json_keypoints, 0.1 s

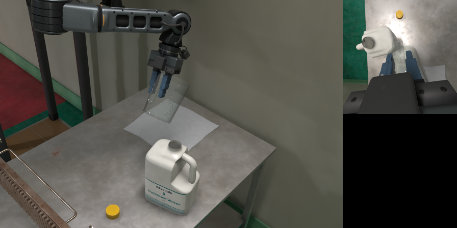R 857 3 1075, 8 -43 -90, -98 -18 0, 26. Camera 1514 -700 1736, -51 60 -61, 74 67 5
{"arm": {"points": [847.5, 54.2, 1182.7, 879.6, 6.8, 1074.7, 834.5, -1.4, 1074.7]}}

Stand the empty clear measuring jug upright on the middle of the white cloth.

{"arm": {"points": [826.2, 65.9, 1148.0, 841.9, 34.5, 1032.8, 822.2, 30.9, 1032.9]}}
